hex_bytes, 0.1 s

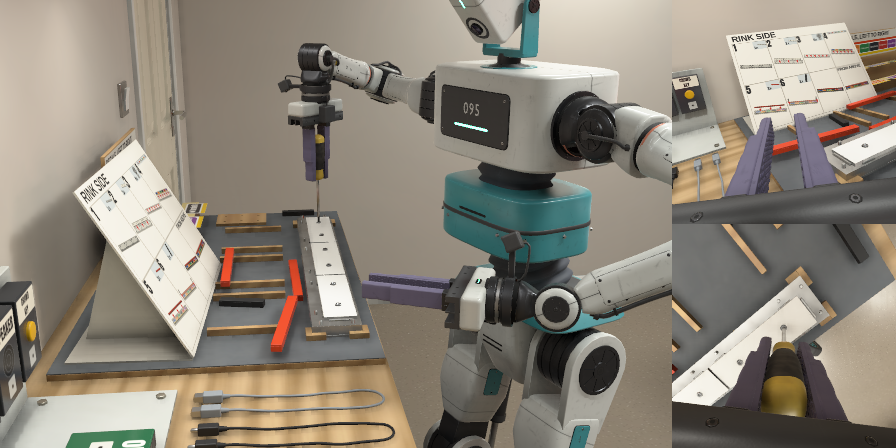R -48 379 1693, 0 100 0, 68 0 74, 29. L 51 401 1044, -94 0 34, 34 0 94, 24. Base. Camera 531, 0 28 96, 100 1 0

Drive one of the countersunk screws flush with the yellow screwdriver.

8028058017F8800A48DA8800800800800800800D01800800800
